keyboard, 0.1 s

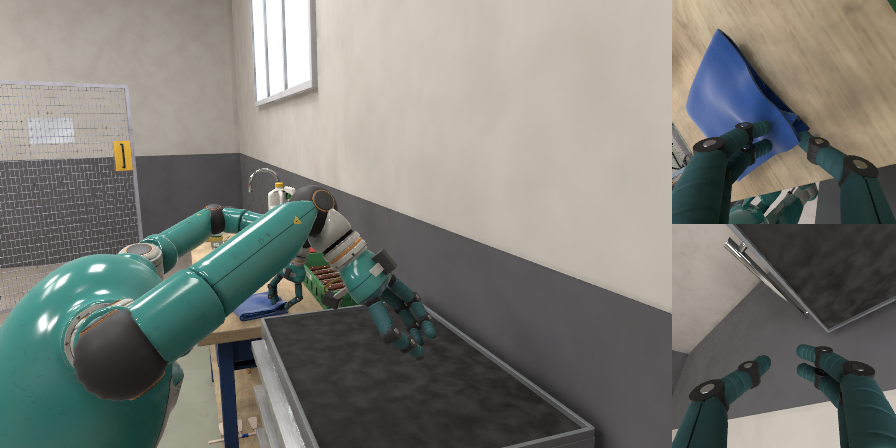R 109 293 639, 62 77 -15, 34 -9 93, 27, tips 0 -23 145, 12 22 146, -12 22 146. L -182 532 1458, -35 93 15, 86 38 -34, 26, tips 0 22 145, 12 -21 146, -12 -20 147. Camera 1469, 0 19 98, 100 2 0

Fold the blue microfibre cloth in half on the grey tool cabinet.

L> a1 x7 thumb 0 -1 0 index 0 1 0 middle 0 1 0
